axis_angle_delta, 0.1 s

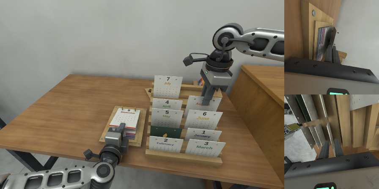R 380 -365 183, -1 1 -100, 89 -46 -1, 18. L 477 -79 49, 86 -47 -18, 16 -9 98, 1. Base. Head -21 37. Camera 122 -31 475, 75 -28 -60, -35 -94 0

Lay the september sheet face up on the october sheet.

right gripper: 0.0
left position: 0.0 0.0 0.0; gripper: 1.5
base: 0.0 0.0 0.0
head: 0.1 0.0
